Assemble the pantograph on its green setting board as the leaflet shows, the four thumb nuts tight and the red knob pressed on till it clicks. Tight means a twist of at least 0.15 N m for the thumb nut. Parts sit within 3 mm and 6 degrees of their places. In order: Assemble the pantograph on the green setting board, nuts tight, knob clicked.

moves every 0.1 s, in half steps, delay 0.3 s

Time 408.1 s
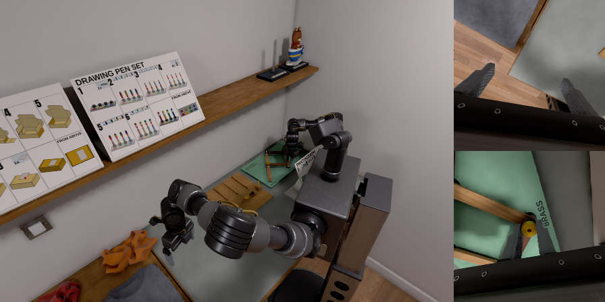C536 R594787598500600500545500411023e649700585 L450713387500600500549500587110e496628346

R499502497500592500500
R500500500498578499500
R500500500498558499500
R500500500500532500500
R500500500500514500500
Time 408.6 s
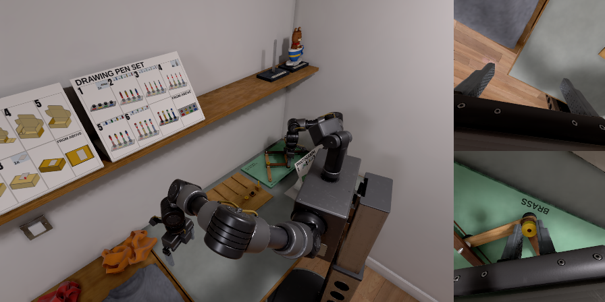C536 R594787598501600500471500404023e649700586 L450713387500600500549500587110e496628346

R500500500500492500500
hold
hold
hold
hold
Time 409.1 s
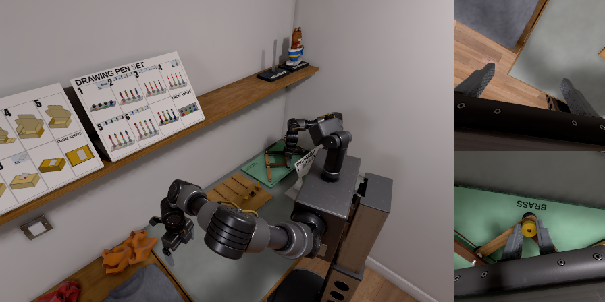C536 R594787598501600500461500408023e649700586 L450713387500600500549500587110e496628346

R500500500500500500490
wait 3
R500500500500504500500
R500500500500508500500
R500500500500512500500
R500500500500512500500
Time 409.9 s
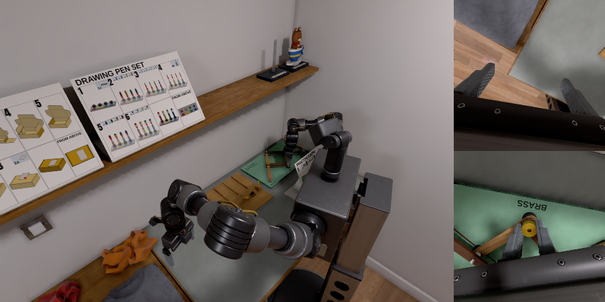C536 R594787598501600500462500408022e649700586 L450713387500600500549500587110e496628346

R500500500500514500500
R500500500500512500500
R500500500500510500500
R500500500500508500500
hold
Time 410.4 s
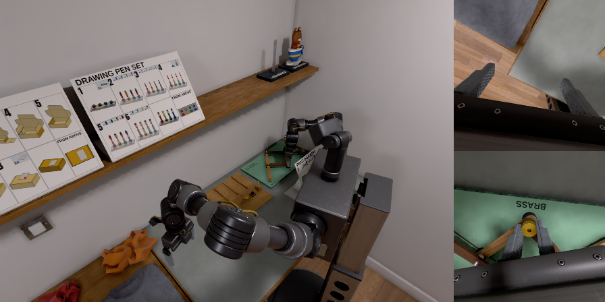C536 R594787598501600500453500412022e649700586 L450713387500600500549500587110e496628346

R500500500500504500500
R500500500500504500500
R500500500500506500500
R500500500500506500500
R500500500500506500500
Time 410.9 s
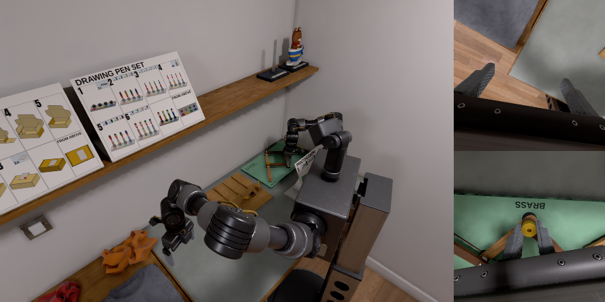C536 R594787598501600500449500414022e649700586 L450713387500600500549500587110e496628346

hold
R500500500500504500500
R500500500500506500500
R500500500500506500500
R500500500500506500500
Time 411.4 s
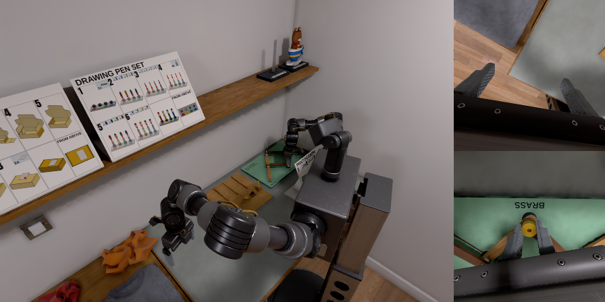C536 R594787598501600500447500415022e649700586 L450713387500600500549500587110e496628346

hold
R500500500500506500500
hold
R500500500500506500500
hold
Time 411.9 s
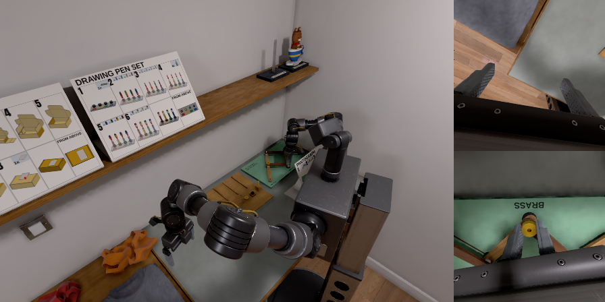C536 R594787598501600500444500417022e649700586 L450713387500600500549500587110e496628346

R500500500500506500500
R500500500500506500500
R500500500500506500500
hold
R500500500500506500500
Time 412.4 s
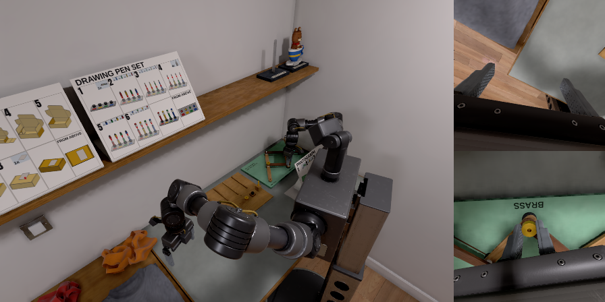C536 R594787598501600500441500419022e649700586 L450713387500600500549500587110e496628346

hold
R501500498500506500500
R501500498500506500500
hold
R500500500500506500500
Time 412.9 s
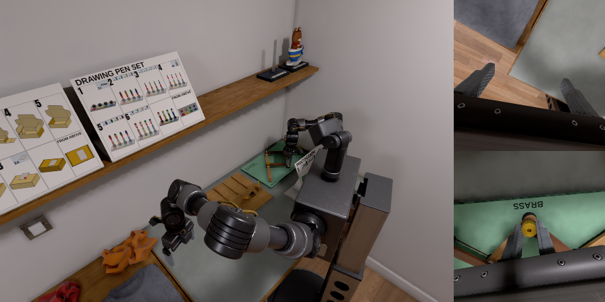C536 R594787598501600500438500421022e649700586 L450713387500600500549500587110e496628346

hold
R500500500500506500500
R500500500500506500500
R501500498500506500500
R501500498500506500500
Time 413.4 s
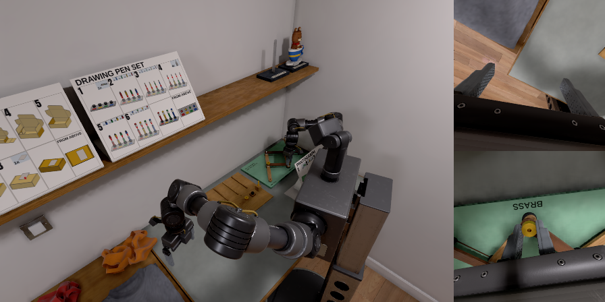C536 R594787598501600500436500423022e649700586 L450713387500600500549500587110e496628346

R501500498500506500500
R501500498500506500500
hold
R501500498500506500500
R501500498500506500500
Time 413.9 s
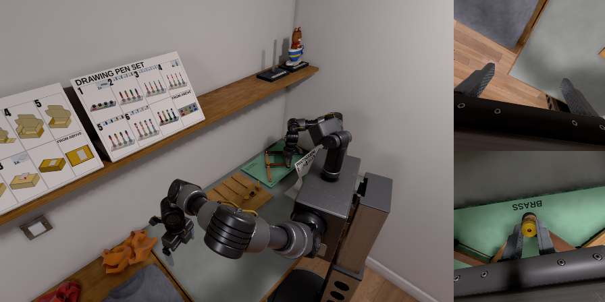C536 R594787598500600500433500426022e649700585 L450713387500600500549500587110e496628346

R500500500500506500500
R500500500500506500500
R500500500500506500500
R500500500500498500500
hold
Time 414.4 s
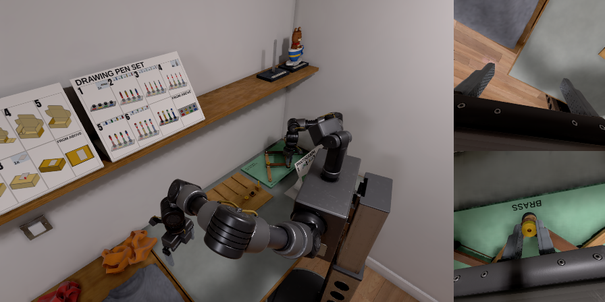C536 R594787598500600500431500428022e649700585 L450713387500600500549500587110e496628346

hold
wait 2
R500500500500502500500
R500500500500504500500
R500500500500506500500
R500500500500508500500
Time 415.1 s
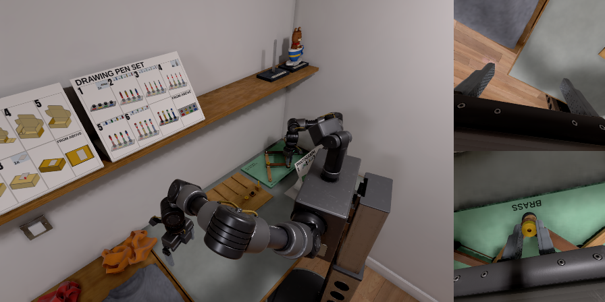C536 R594787598500600500431500428022e649700585 L450713387500600500549500587110e496628346

R500500500500508500500
R501500498500508500500
hold
hold
hold
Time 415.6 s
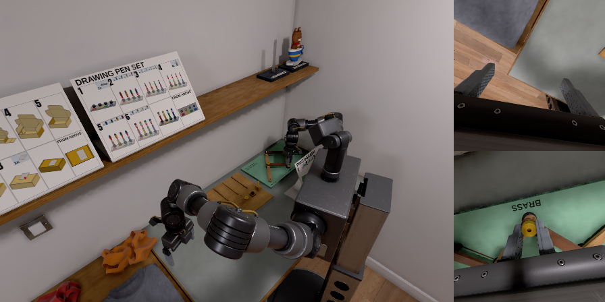C536 R594787598500600500428500431022e649700585 L450713387500600500549500587110e496628346

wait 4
R500500500500504500500
R500500500500506500500
R500500500500508500500
R500500500500508500500
hold
hold
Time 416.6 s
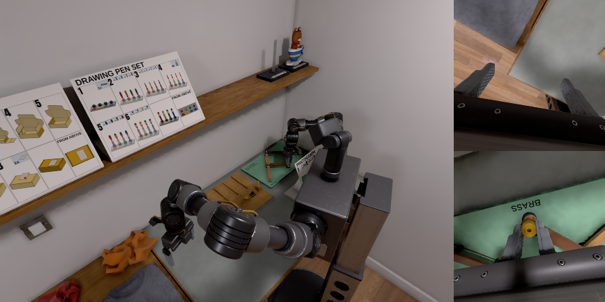C536 R594787598500600500426500432022e649700585 L450713387500600500549500587110e496628346

hold
hold
hold
R500500500500502500514
R500500500500502500512
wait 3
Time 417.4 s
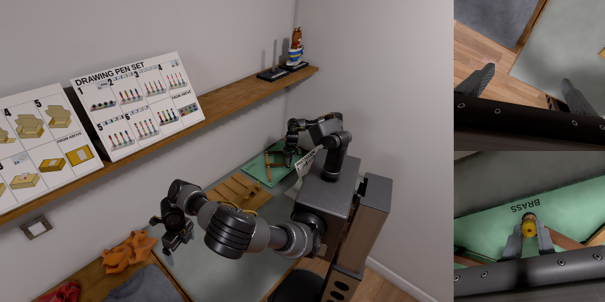C536 R594787598500600500425500434026e649700585 L450713387500600500549500587110e496628346

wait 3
R500496500
R501492498
R501486498
R500480500
R500476500
R498472499500498500500
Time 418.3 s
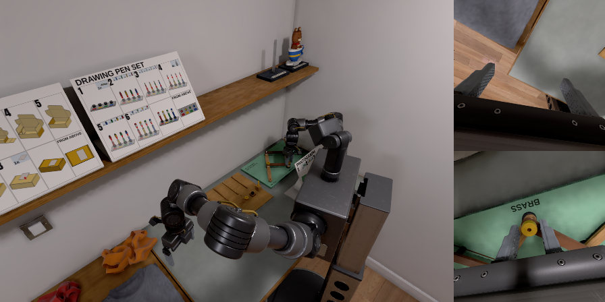C536 R594787598500600500424500435034e649699585 L450713387500600500549500587110e496628346

R494472495500490500500
R487474489500484500500
R482476482500474500500e487486504 Le499500502
R478478478500468500500e482480509
R474476476500462500500e479476507 Le500498500
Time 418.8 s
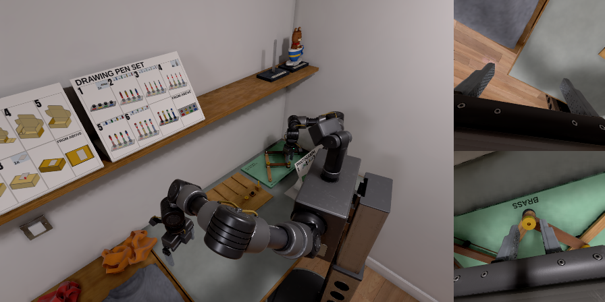C536 R593780598500600500427500432034e650698585 L450713387500600500549500587110e496628346

R475480474498460499500
R473484473500460500500e474484507 Le502500501
R471490472500460500500
R470494471500460500500
R468498471498460499500e464486509 Le500502500
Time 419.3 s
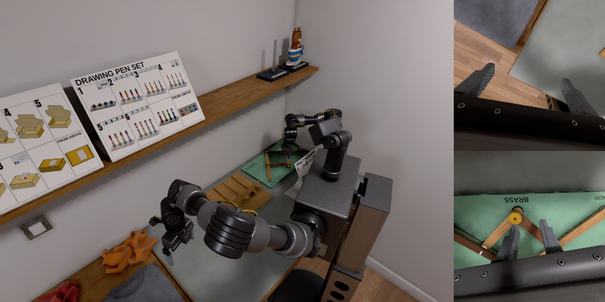C536 R588775592500600500449500414034e645694587 L450713387500600500549500587110e496628346

R468500471500460500500
R466498470500460500500e462480508
R468500466500460500500e462480505
R467500468500460500500
R468500471500460500500e457476505
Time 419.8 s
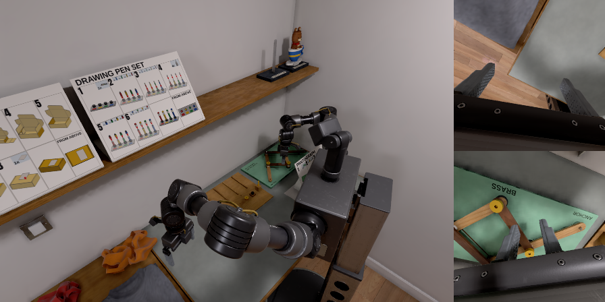C536 R580774585500600500481500402034e637691589 L450713387500600500549500587110e496628346

R466498470500460500500
R466500470500460500500
R467504468500462500500e454490502
R464498469500462500500
R466498470500460500500
